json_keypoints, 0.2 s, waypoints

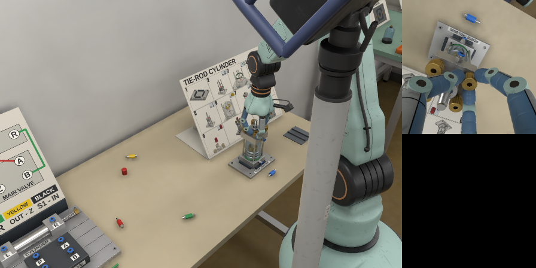R 384 -86 161, 0 0 -100, -5 100 0, 16, tips 0 -15 147, 14 8 148, -15 8 147. Base. Camera -307 653 916, 64 -47 -61, -60 -80 0
{"arm": {"points": [383.0, -85.5, 281.3, 384.4, -103.7, 161.4, 382.7, -67.4, 161.3], "thumb": [0.0, -15.4, 147.1], "index": [13.9, 8.3, 148.0], "middle": [-14.7, 8.3, 147.2]}, "base": [0.0, 0.0, 0.000]}

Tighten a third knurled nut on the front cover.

{"arm": {"points": [383.0, -85.5, 281.3, 384.0, -95.6, 161.4, 383.1, -75.6, 161.3], "thumb": [0.0, 7.4, 133.5], "index": [-12.2, -7.4, 127.0], "middle": [9.1, -4.9, 129.2]}, "base": [-0.1, 0.0, 0.000]}
